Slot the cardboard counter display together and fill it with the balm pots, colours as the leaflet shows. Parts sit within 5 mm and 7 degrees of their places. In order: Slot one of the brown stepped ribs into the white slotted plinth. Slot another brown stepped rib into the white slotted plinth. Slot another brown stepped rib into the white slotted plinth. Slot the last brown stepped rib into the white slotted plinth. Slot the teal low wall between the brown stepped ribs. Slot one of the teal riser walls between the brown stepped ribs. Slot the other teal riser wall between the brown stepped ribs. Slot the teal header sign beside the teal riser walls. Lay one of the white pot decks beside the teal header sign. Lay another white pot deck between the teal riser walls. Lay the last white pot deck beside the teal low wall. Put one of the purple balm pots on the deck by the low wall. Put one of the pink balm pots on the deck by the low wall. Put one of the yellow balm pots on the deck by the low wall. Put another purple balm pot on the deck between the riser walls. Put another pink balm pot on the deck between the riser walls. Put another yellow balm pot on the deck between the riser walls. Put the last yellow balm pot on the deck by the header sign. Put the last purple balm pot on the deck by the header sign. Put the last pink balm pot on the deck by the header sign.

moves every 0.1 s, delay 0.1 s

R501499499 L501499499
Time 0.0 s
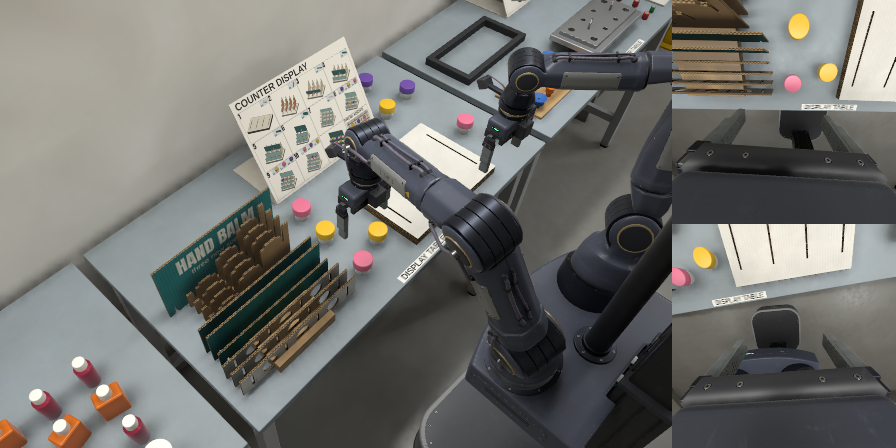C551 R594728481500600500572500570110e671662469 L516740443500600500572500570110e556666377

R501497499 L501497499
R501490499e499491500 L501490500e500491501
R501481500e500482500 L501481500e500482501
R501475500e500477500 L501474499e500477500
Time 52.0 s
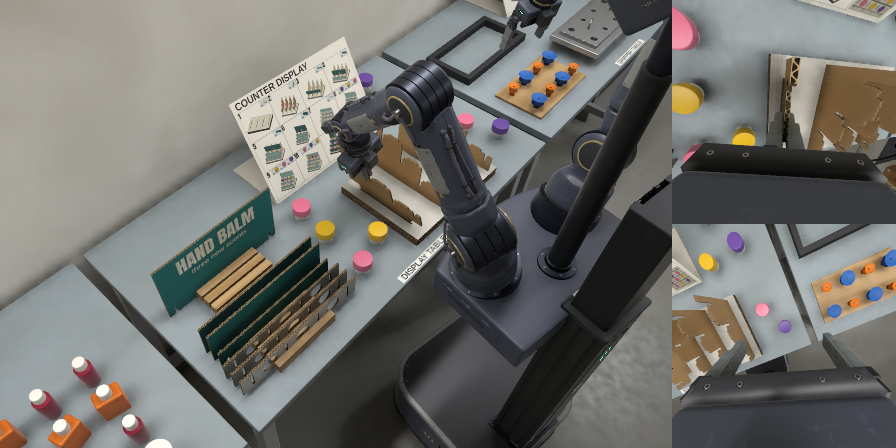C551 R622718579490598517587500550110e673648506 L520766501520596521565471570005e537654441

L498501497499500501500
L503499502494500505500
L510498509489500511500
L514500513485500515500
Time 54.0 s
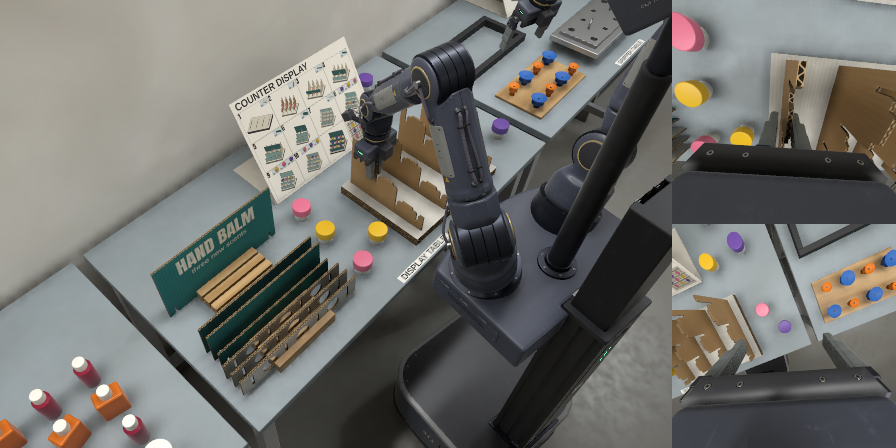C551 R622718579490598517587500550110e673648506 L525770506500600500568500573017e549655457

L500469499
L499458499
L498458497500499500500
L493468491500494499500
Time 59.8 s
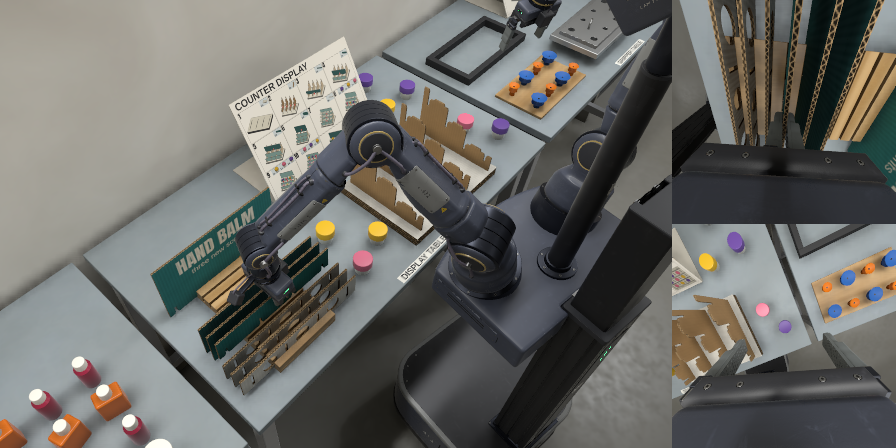C551 R622718579490598517587500550110e673648506 L469772415508599509425500567004e521662429

L527456508e541470490
L542471513500501499500
L552484517
L555495518
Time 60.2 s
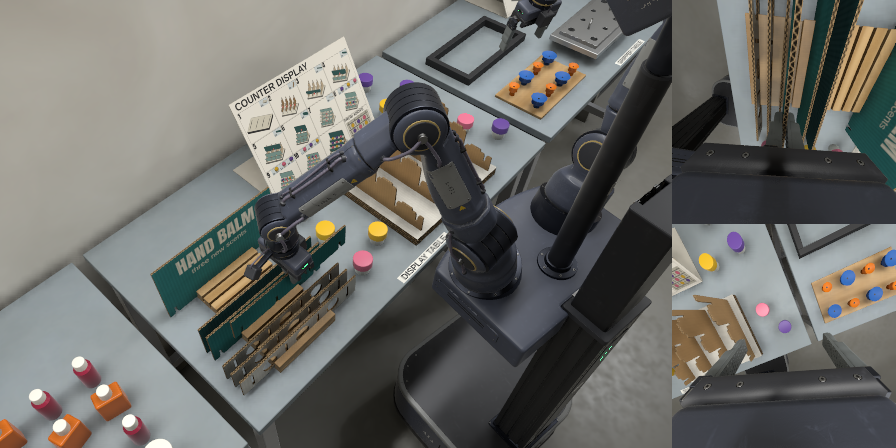C551 R622718579490598517587500550110e673648506 L484759420508599509426500567004e539650422

L556499520500501499500
L555500522
L554499525
L553499528
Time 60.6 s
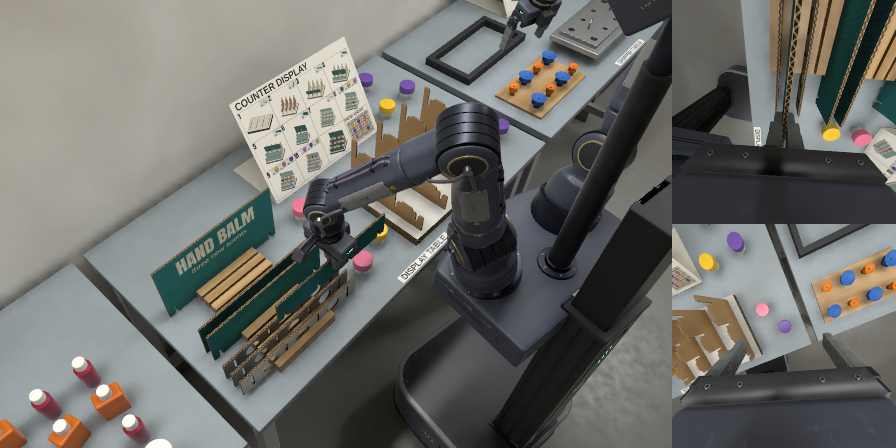C551 R622718579490598517587500550110e673648506 L506759430508599509427500568004e554648399

L552499529500501500500
L549499532
L548499535
L546500538
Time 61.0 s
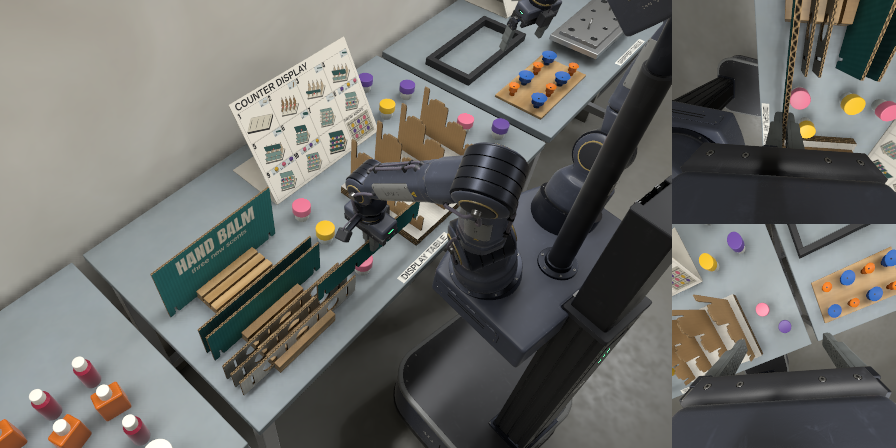C551 R622718579490598517587500550110e673648506 L527759444508599508427500569004e557651389

L543500539
L541500542
L540500544
L538499546
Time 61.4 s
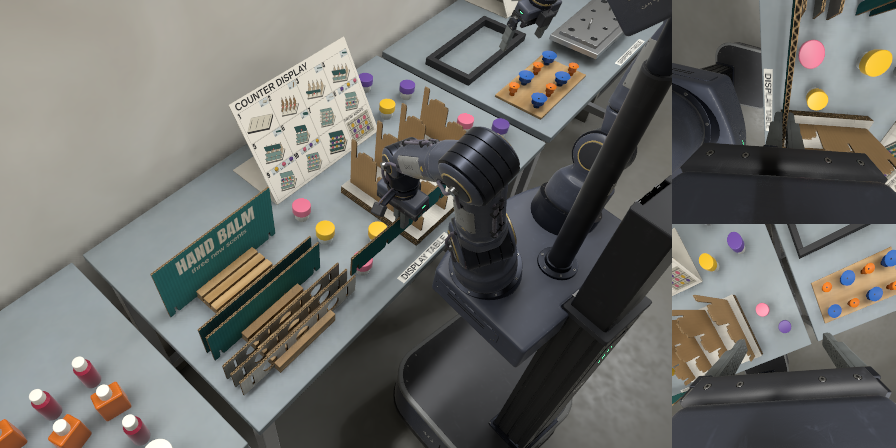C551 R622718579490598517587500550110e673648506 L543759461508599508427500569004e553649399

L537499548
L536499547
L536500547
L536500547e512496552
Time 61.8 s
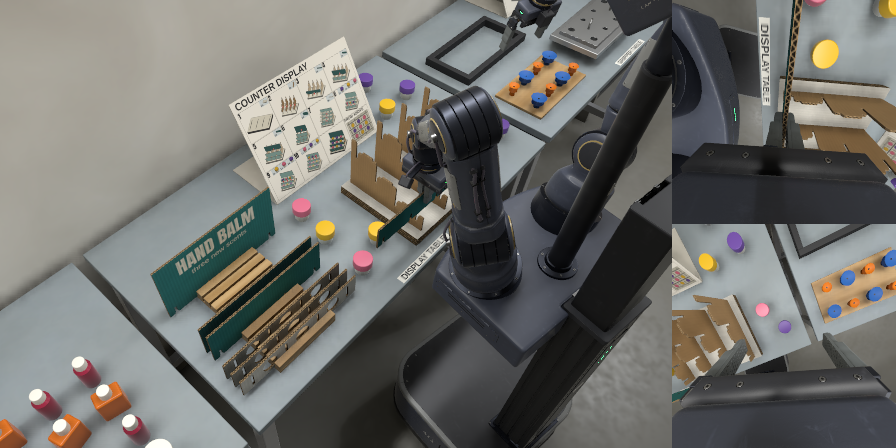C551 R622718579490598517587500550110e673648506 L558759480508599508427500569004e552646419

L536500548
L536502548
L535506545
L531511538
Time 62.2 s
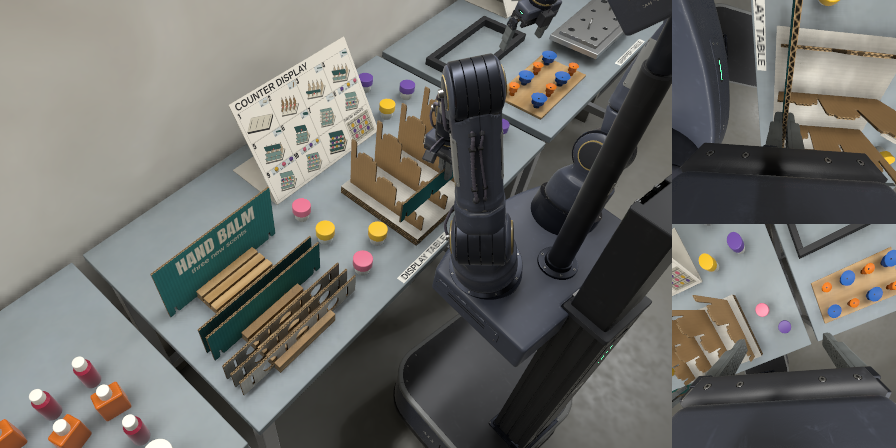C551 R622718579490598517587500550110e673648506 L573760500508599508427500569004e559646440

L525515529
L514512516
hold
L500500500
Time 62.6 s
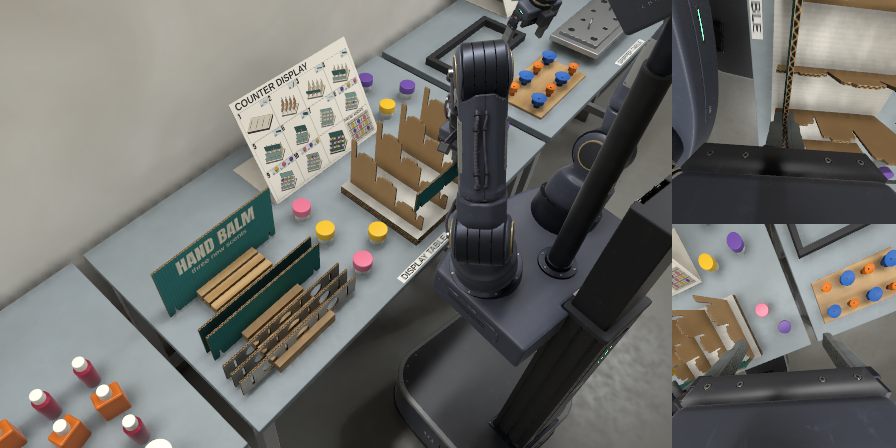C551 R622719579490598517587500550110e673648506 L580764508508599509427500569004e564648451

hold
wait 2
L499500499
hold
hold
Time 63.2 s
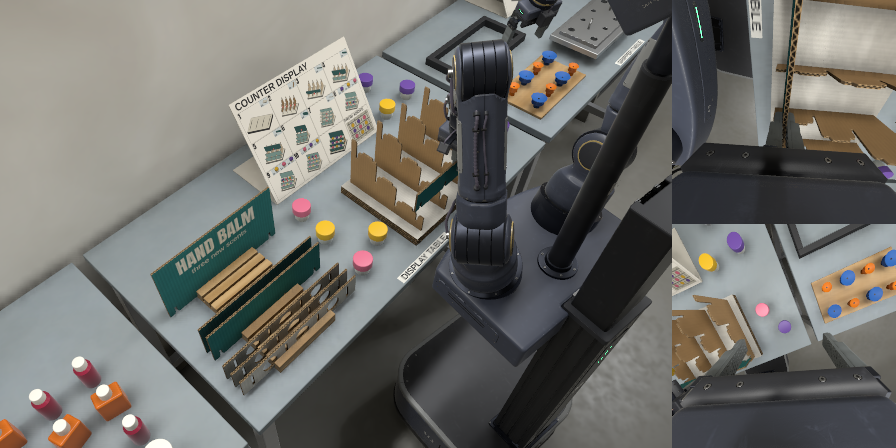C551 R622718579490598517587500550110e673648506 L579764508508599509427500569004e563648451

hold
L499507499
L499515500
L499521499
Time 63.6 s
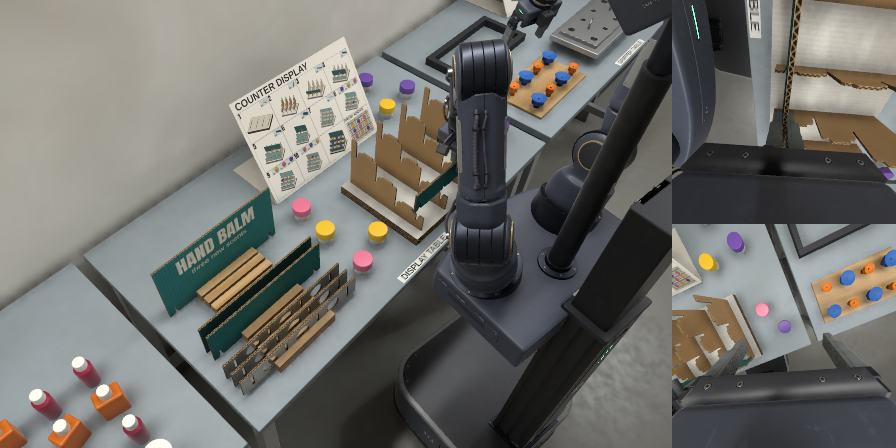C551 R622718579490598517587500550110e673648506 L579767508508599509427500569004e564649453

L500523499
L500524498
L500523499
L500521499
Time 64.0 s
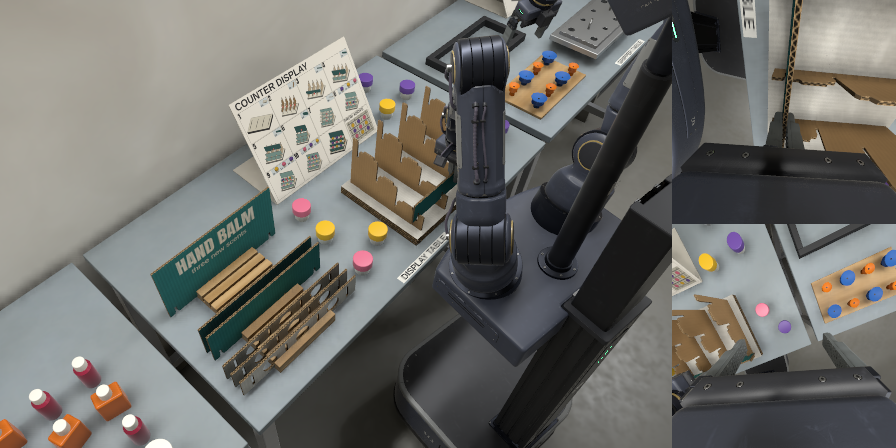C551 R622718579490598517587500550110e673648506 L579777508508599509427500569004e565653462

L500519499
L500512499
hold
hold
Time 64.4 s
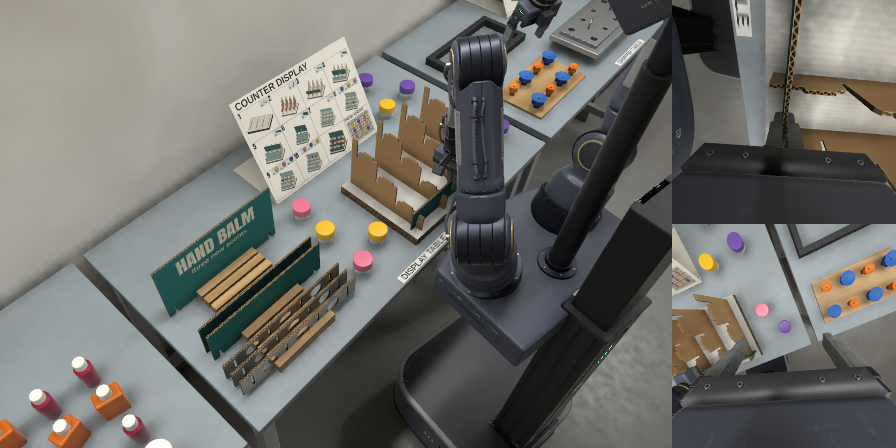C551 R622718579490598517587500550110e673648506 L579783508508599509427500569004e565656466

hold
L500500498500500500513
hold
hold
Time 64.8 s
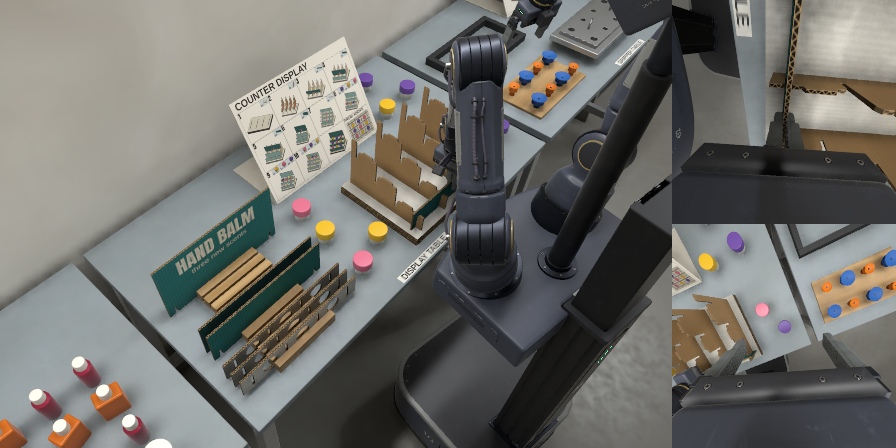C551 R622718579490598517587500550110e673648506 L579783508508599509427500569007e565656466

L500500499
hold
hold
L500491499
L500476499
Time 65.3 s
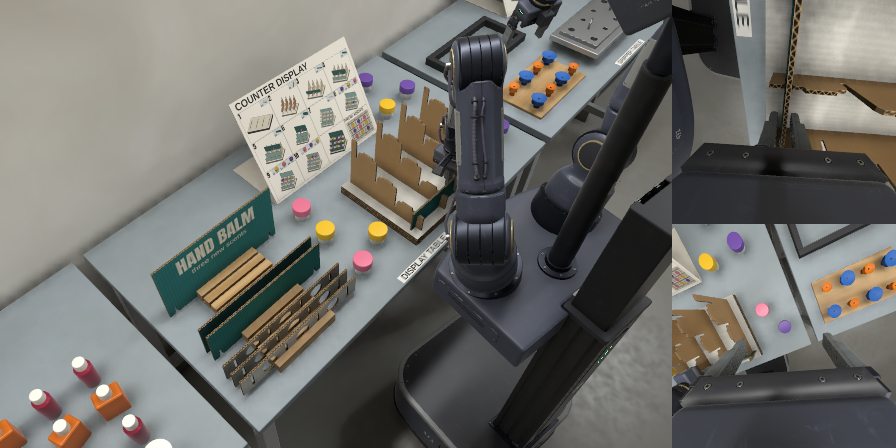C551 R622718579490598517587500550110e673648506 L579783508508599509427500569017e565655465

L498464498
L493459496e488484463
L482466490e482487464
L466478483501499499500
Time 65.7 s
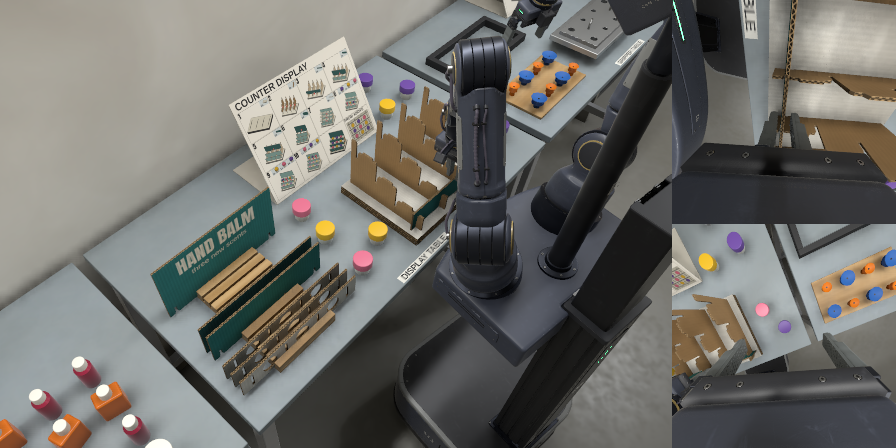C551 R622718579490598517587500550110e673648506 L577768508508599509427500568017e561649451

L454488478501500499496
L450493475501500499500
L450494474501500499500
L452494473
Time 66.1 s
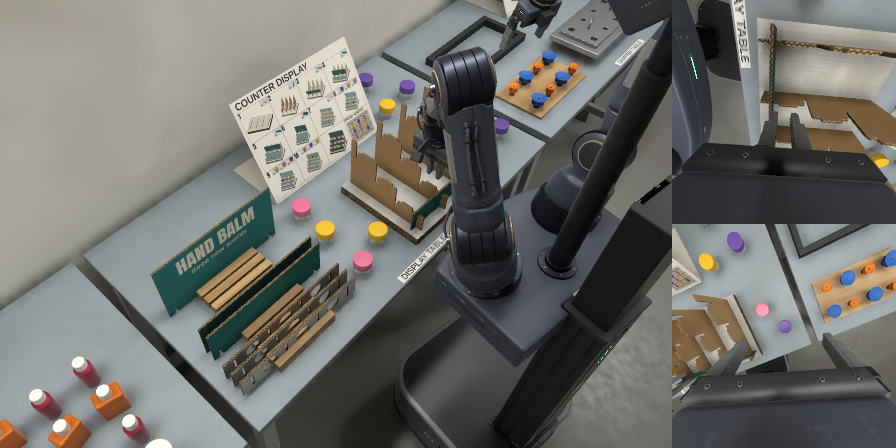C551 R622718579490598517587500550110e673648506 L559763499510599511427500568017e551647437

L454494471501499499500
L454494469
L455494468
L457494468501500500500
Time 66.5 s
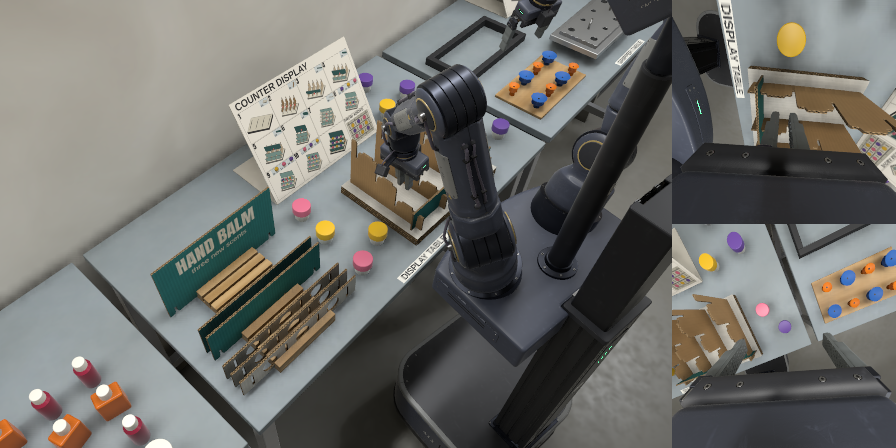C551 R622718579490598517587500550110e673648506 L539761486512599512426500568013e547647424

L458494466501500499500
L459494464501500499500
L459494462
L460493461501499500500
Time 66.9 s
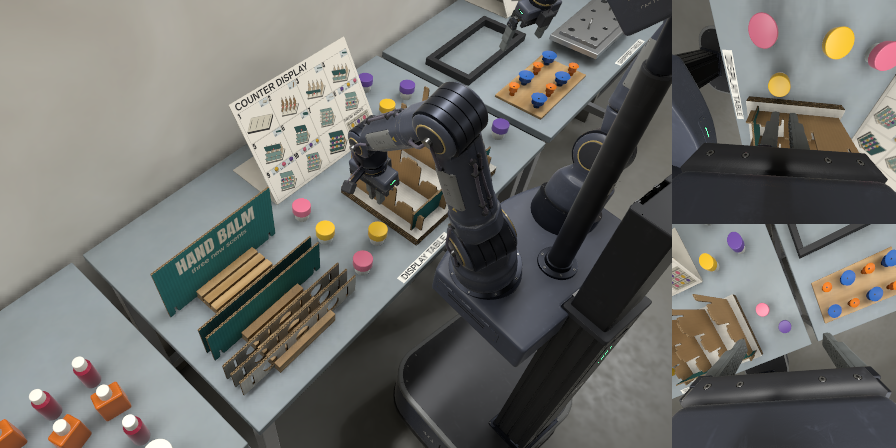C551 R622718579490598517587500550110e673648506 L522758472513598514426500568013e546648415

L462493460501499499500
L464494459
L466494457501500499500
L467494455
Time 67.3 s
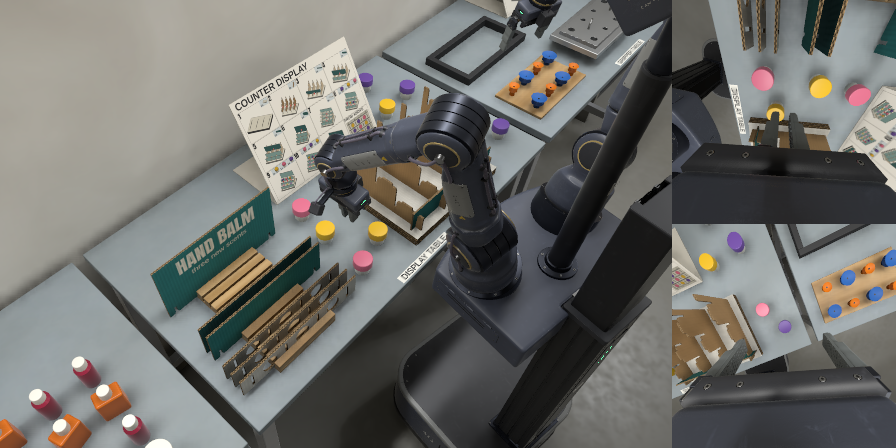C551 R622718579490598517587500550110e673648506 L506756455514598516426500567013e546648411

L469494454
L470494453500500499500
L474494457501500499500
L479495464
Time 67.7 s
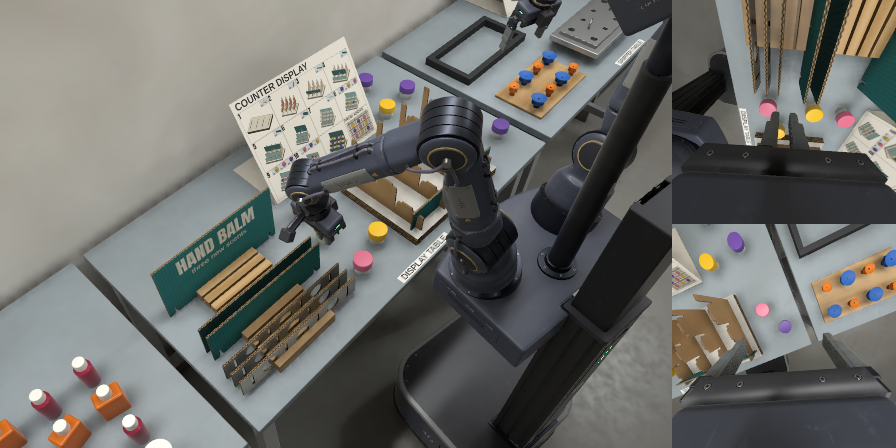C551 R622718579490598517587500550110e673648506 L492753434516597517426500567013e544649411

L486496475
L494498488
hold
hold
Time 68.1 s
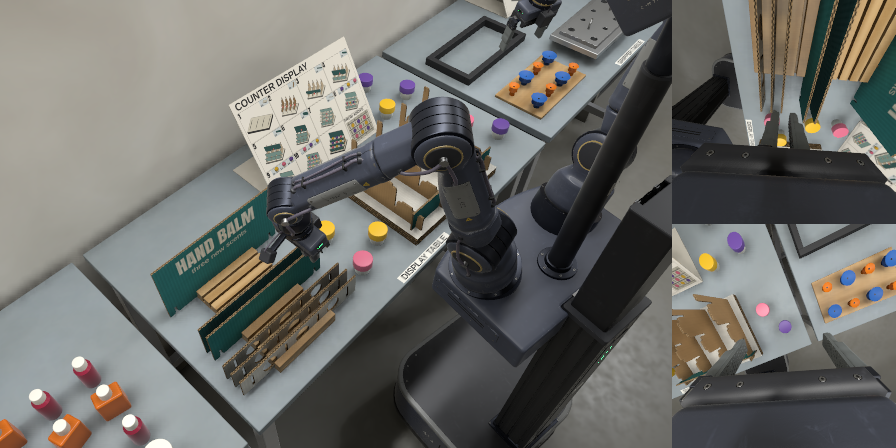C551 R622718579490598517587500550110e673648506 L488752428516597518426500567013e542650412

hold
hold
L502499500
hold
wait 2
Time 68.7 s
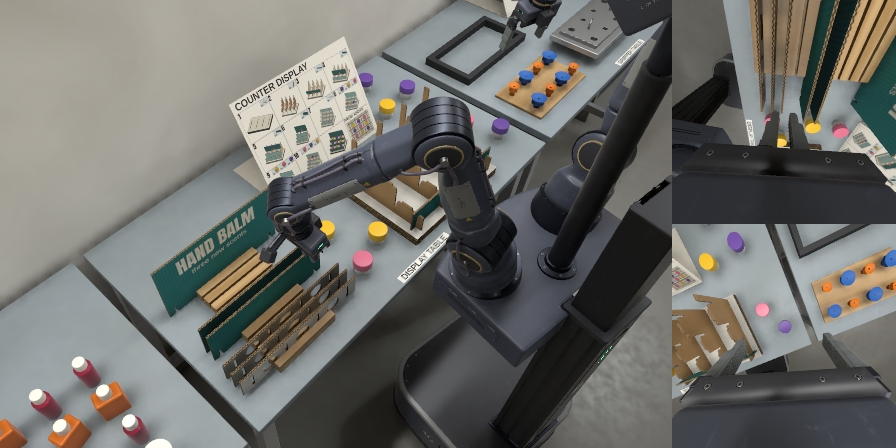C551 R622718579490598517587500550110e673648506 L488752428516597517426500567013e543649412

L490505496
L478510492
L468514489
L464515488
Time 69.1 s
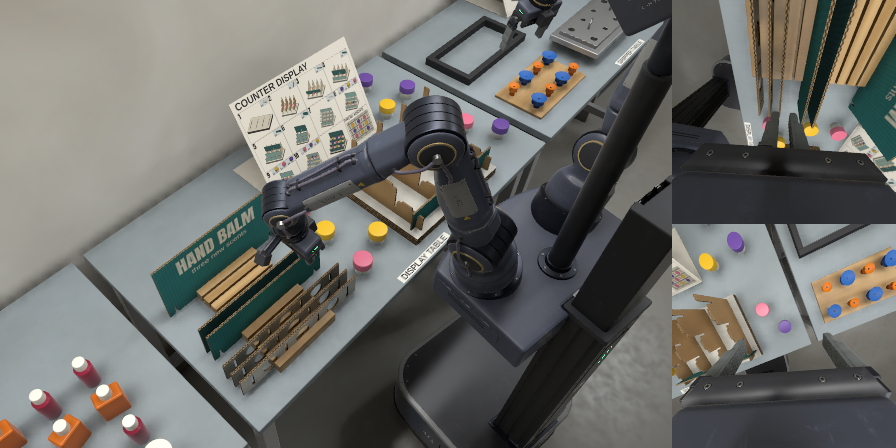C551 R622718579490598517587500550110e673648506 L482755426516597517426500567013e534653417

L464516488
L466516488
L473519490
L481524493
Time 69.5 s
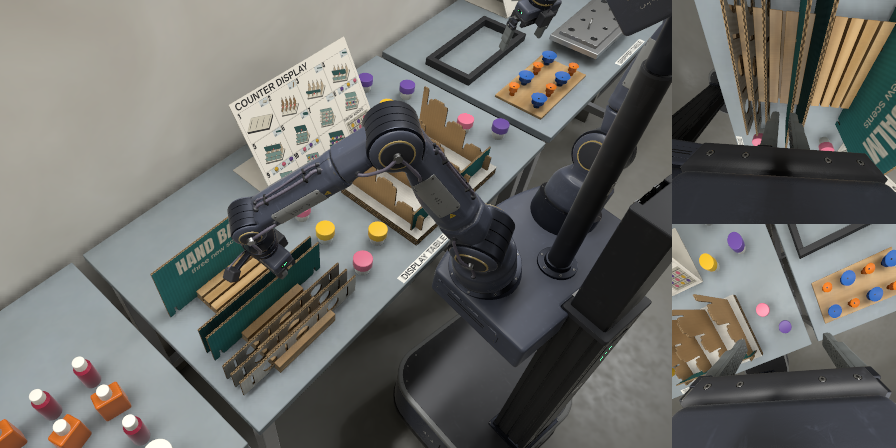C551 R622718579490598517587500550110e673648506 L467762421516597517426500567013e521662421

L491528496
L497529498
L501527499
L501522500500499500487
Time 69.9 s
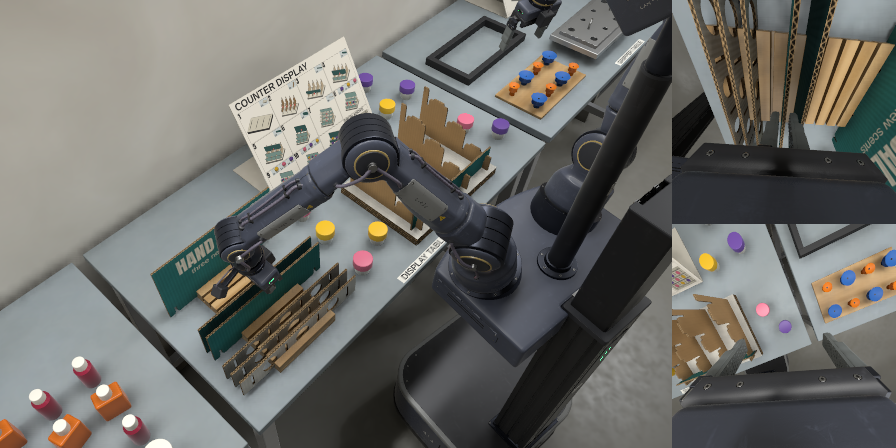C551 R622718579490598517587500550110e673648506 L464774420516597517426500567013e514669423

L501514500
L501505500
hold
hold
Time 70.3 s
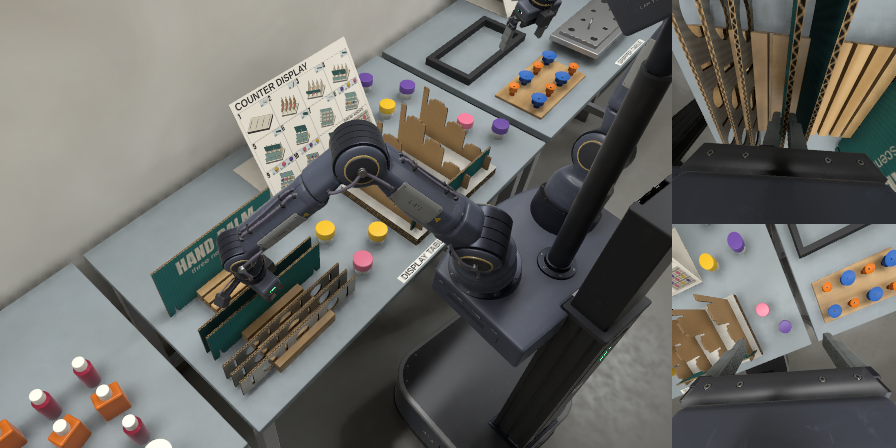C551 R622718579490598517587500550110e673648506 L464779420516597518425500566005e512670423

hold
hold
hold
L501486499
L501472500
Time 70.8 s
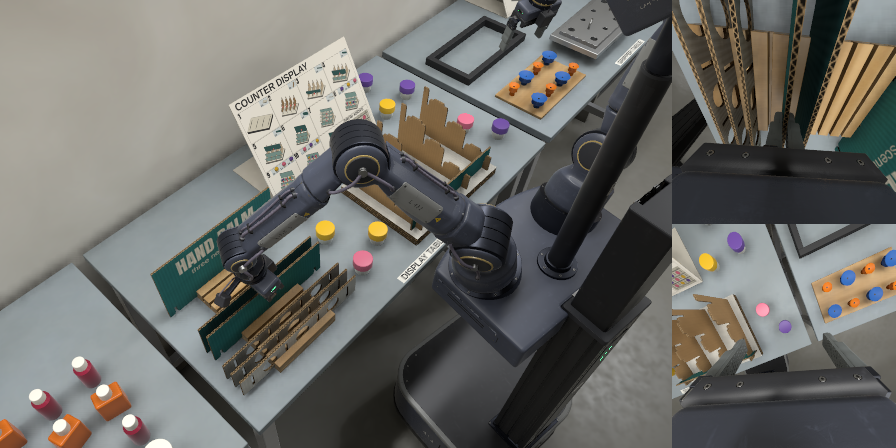C551 R622718579490598517587500550110e673648506 L464778420516597518425500566004e513670423

L504459502
L509454506
L520460514500501500500
L532469524
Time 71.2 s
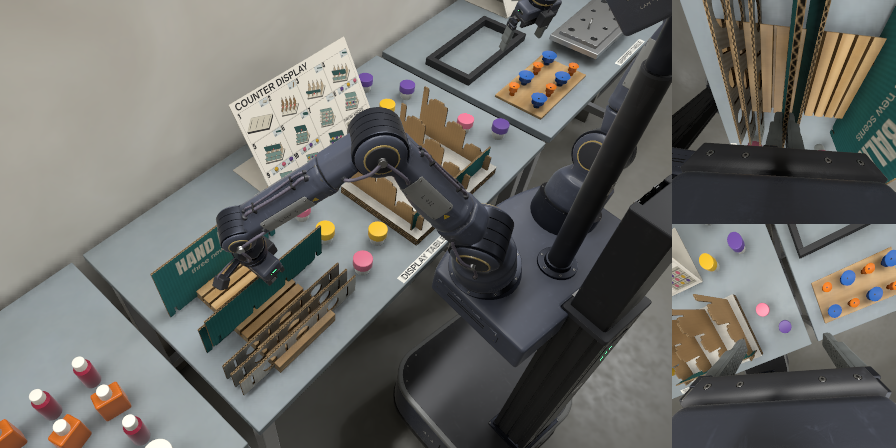C551 R622718579490598517587500550110e673648506 L467761423516597518425500567004e523660421

L540479531
L543484533
L543487533
L542487532501501499500
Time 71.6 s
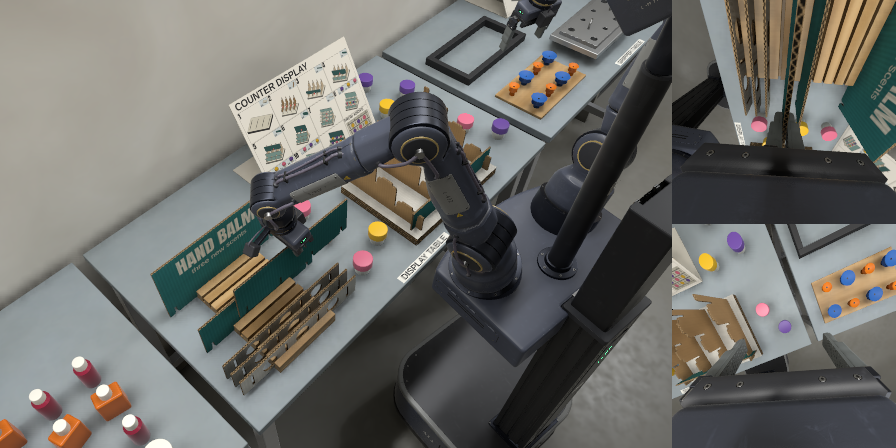C551 R622718579490598517587500550110e673648506 L484754436516597517426500567004e538651417

L544487534
L543487534
L543487534
L543488534500501500500
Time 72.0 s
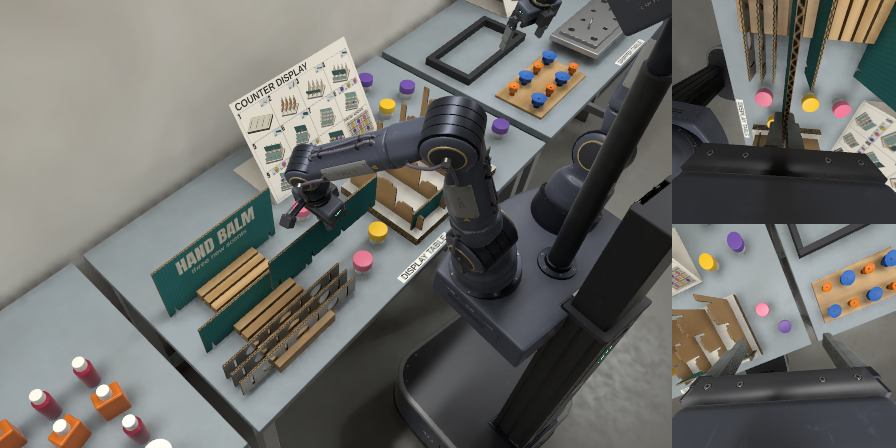C551 R622718579490598517587500550110e673648506 L501748451516597518426500568004e548648409

L543490535
L541492536
L540494538
L539496539
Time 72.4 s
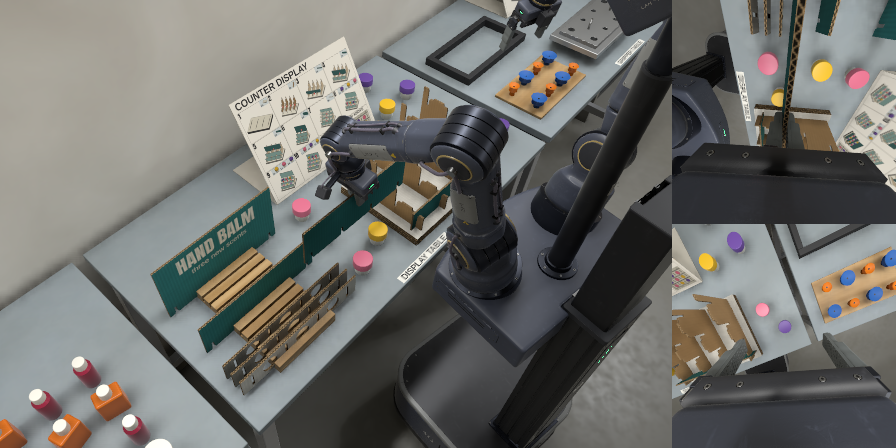C551 R622718579490598517587500550110e673648506 L518745466516597517427500568004e552648405

L539498540
L538499539
L537499539
L538499541
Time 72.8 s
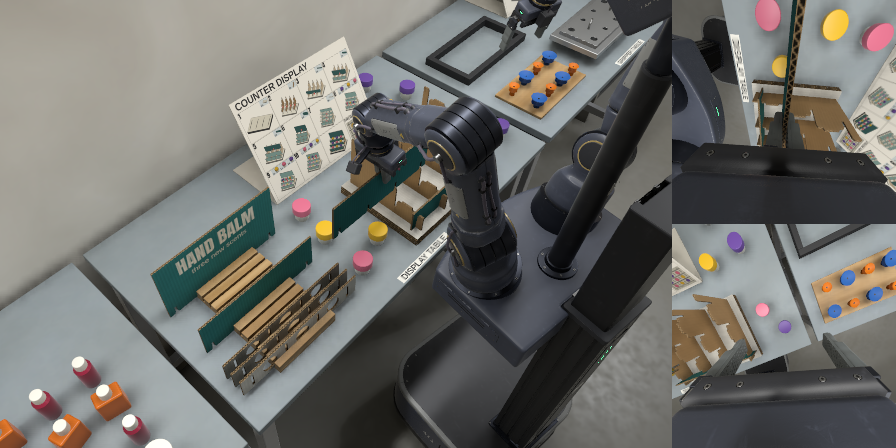C551 R622718579490598517587500550110e673648506 L533745483516597517427500568004e549647411

L538499541
L538499540
L538499540
L537499539
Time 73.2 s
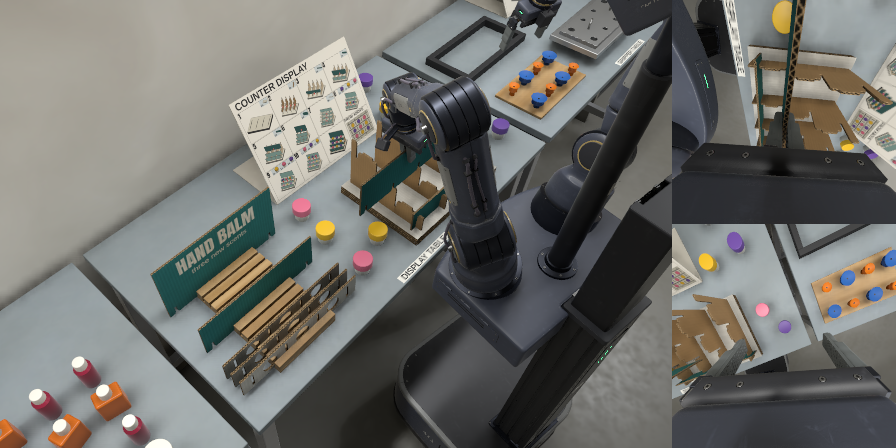C551 R622718579490598517587500550110e673648506 L549745500516597517427500568004e548647424

L538499540
L536500539
L532501535
L526501527
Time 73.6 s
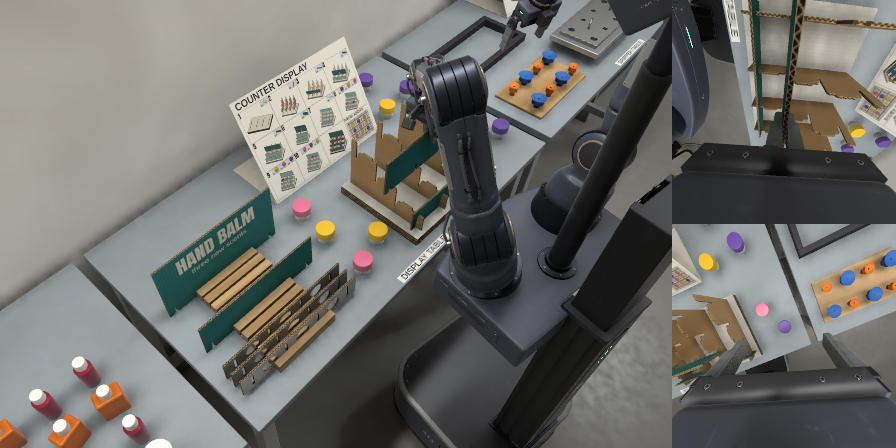C551 R622718579490598517587500550110e673648506 L563745517516597517427500568004e551648439

L515500515
L505500504
L500500499
hold
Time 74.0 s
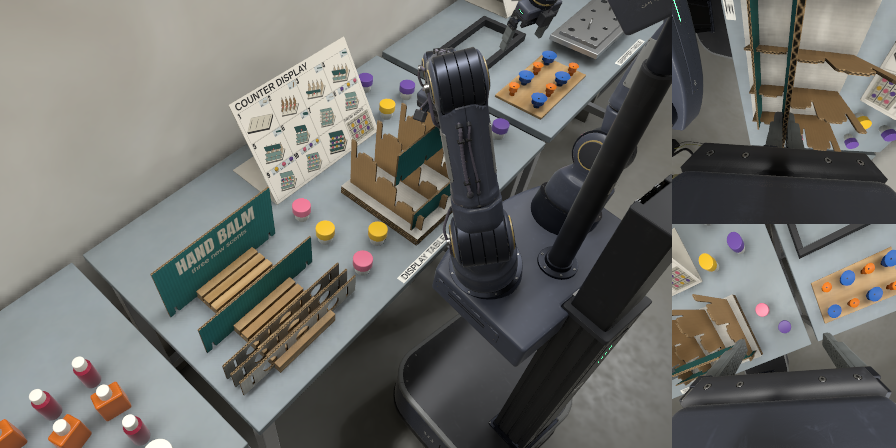C551 R622718579490598517587500550110e673648506 L567745521516597518427500568004e552648443

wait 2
L499499498
hold
L499499498
hold
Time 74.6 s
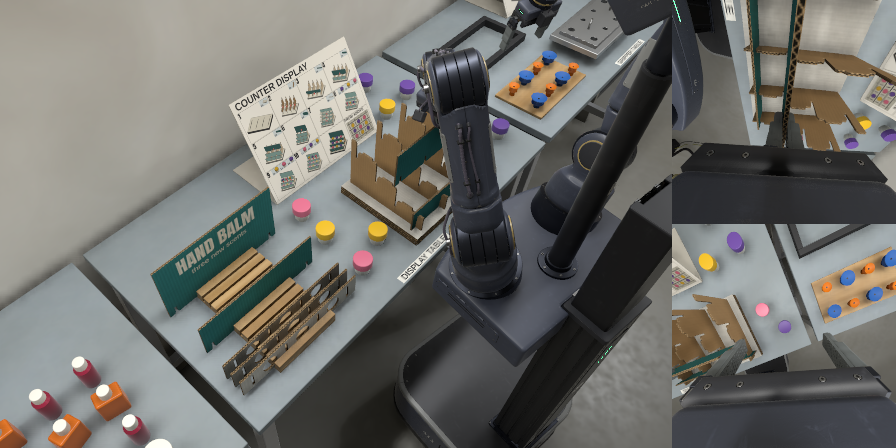C551 R622718579490598517587500550110e673648506 L567745521516597518427500568004e552648443

hold
hold
L500509498
L500520498
L500527499
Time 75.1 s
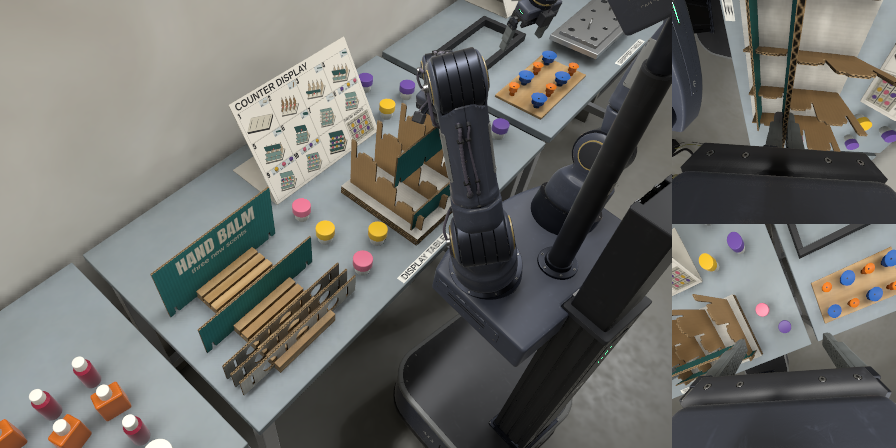C551 R622718579490598517587500550110e673648506 L567749521516597518427500568004e552649445

L500527499
L500528499
L500528499
L500529499
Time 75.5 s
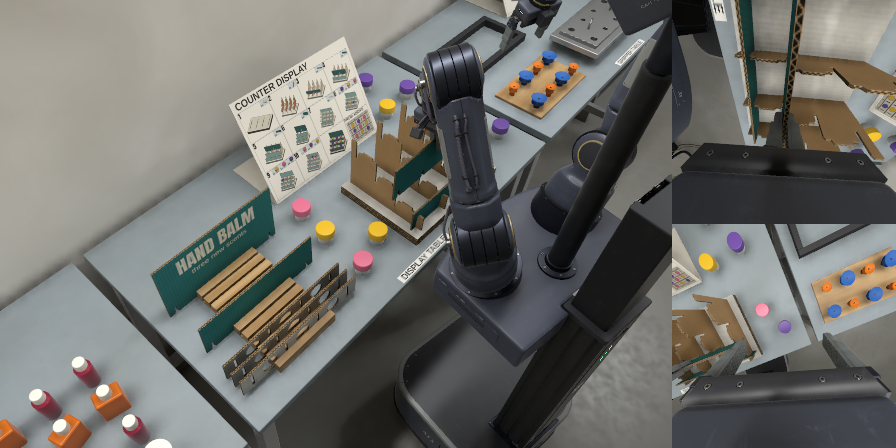C551 R622718579490598517587500550110e673648506 L567763521516597517427500568004e551652452

L500529498
L500526499
L500522499
L500513499
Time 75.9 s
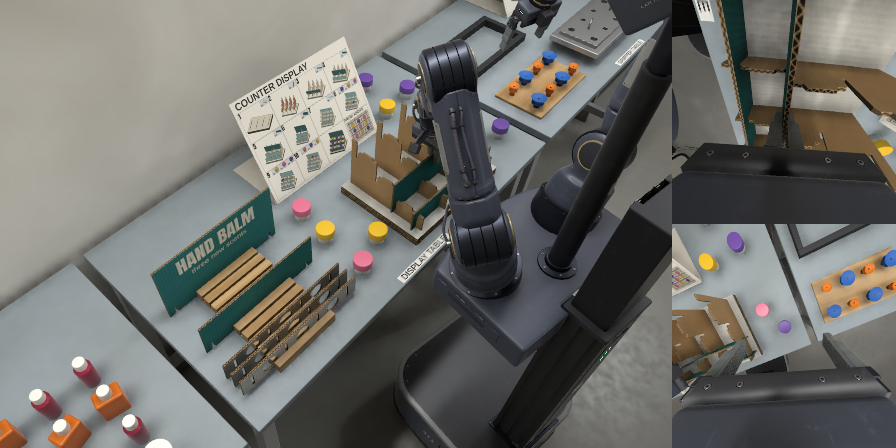C551 R622718579490598517587500550110e673648506 L567773521516597518427500568004e551656460

hold
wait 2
L500499499500500500513
hold
hold
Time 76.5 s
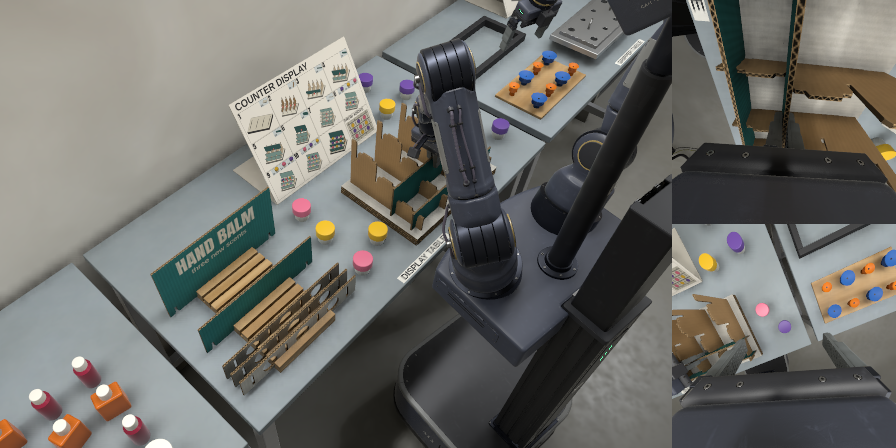C551 R622718579490598517587500550110e673648506 L567774521516597518427500568004e551656461

hold
hold
hold
L500491498
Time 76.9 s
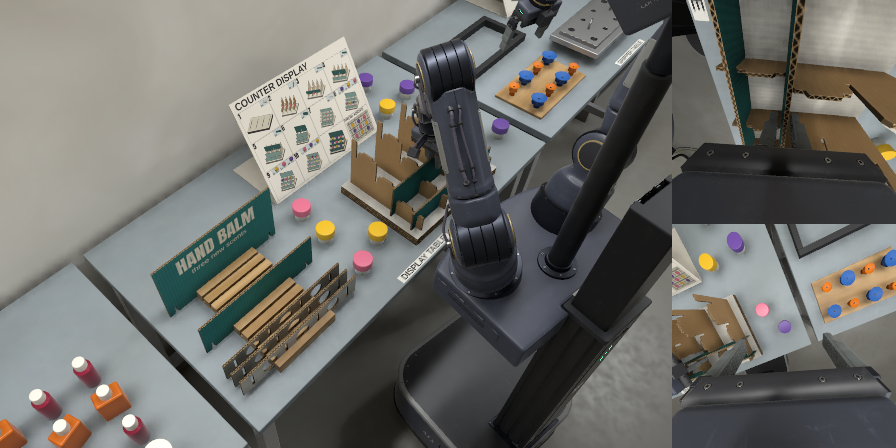C551 R622718579490598517587500550110e673648506 L567774521516597518427500568017e551656461

L500475498
L497462496
L493458491
L483466481499500501500
